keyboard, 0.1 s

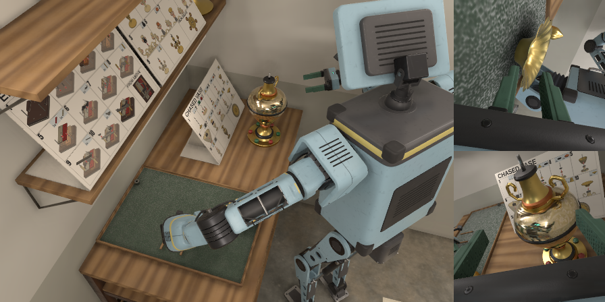R 323 949 1242, -97 25 4, 9 20 98, 110. L -38 1210 751, 80 38 47, 33 -92 19, 27. Base. Camera 1274, -1 74 67, 100 1 0

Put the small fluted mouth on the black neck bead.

L> d1
